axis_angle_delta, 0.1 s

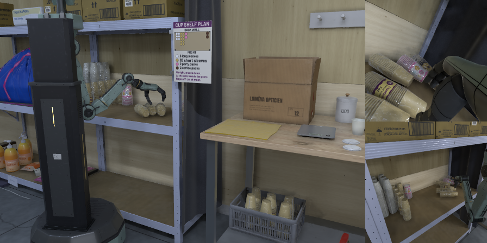R 390 -462 951, 32 -25 -91, 22 -92 33, 73, tips 12 12 148, 27 105 150, 5 102 150, -16 98 146. Base. Camera -1814 -900 1326, 97 11 -23, 11 -99 -1

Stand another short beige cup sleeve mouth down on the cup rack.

position: -0.1 -0.3 -0.4; rotation: -0.48 -0.71 -0.52 0.8; gripper: 7.2; thumb: 0.0 0.0 0.0; index: 0.0 0.0 0.0; middle: 0.0 0.0 0.0; ring: 0.0 0.0 0.0
base: 0.0 0.0 0.0
